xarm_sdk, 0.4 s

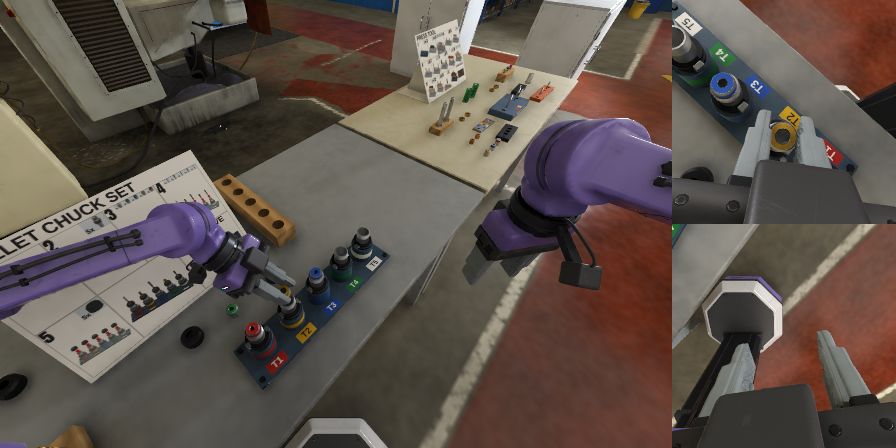R 355 -248 1103, 1 0 -100, 19 -98 0, 59. L 370 99 1005, -10 -64 -77, -99 16 -1, 25. Base. Head 0 49. Camera 128 0 1472, 66 0 -75, 0 -100 0
right.set_servo_cartesian([355.5, -247.8, 1103.5, 179.9, -0.4, 11.1])
right.set_gripper_position(535)
left.set_servo_cartesian([369.9, 99.1, 1004.9, -179.6, -40.0, -99.4])
left.set_gripper_position(224)
base.move(0.0, 0.0, 0.0)
head.move(-0.1, 48.7)

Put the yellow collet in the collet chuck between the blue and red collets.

right.set_servo_cartesian([355.4, -247.8, 1103.5, 179.9, -0.3, 11.1])
left.set_servo_cartesian([370.1, 98.1, 1001.8, -179.6, -40.0, -99.4])
left.set_gripper_position(2)
base.move(-0.3, 0.0, 0.0)
